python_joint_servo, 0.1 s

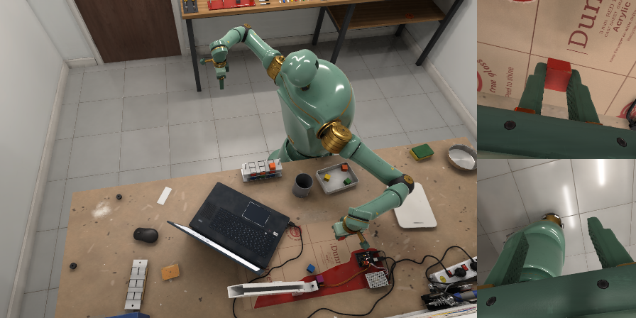R joints 136 88 -96 128 -126 134 9, 399 -389 911, 0 0 -100, -29 -96 0, 68. L joints 128 122 -97 118 132 -129 -63, 285 568 825, 0 0 -100, 96 -27 0, 24. Torso joints 143. Base. Camera 837 717 2036, -23 -47 -85, -90 44 0
right.servo_j([2.382, 1.532, -1.680, 2.232, -2.191, 2.340, 0.158])
right.gripper.move(0.068)
left.servo_j([2.238, 2.128, -1.686, 2.068, 2.306, -2.258, -1.094])
left.gripper.move(0.024)
torso.move(0.143)
base.move(0.000, 0.000, 0.000)

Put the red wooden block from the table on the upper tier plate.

right.servo_j([2.385, 1.533, -1.678, 2.233, -2.192, 2.344, 0.156])
left.servo_j([2.196, 2.114, -1.614, 2.062, 2.373, -2.298, -1.062])
left.gripper.move(0.000)
torso.move(0.142)
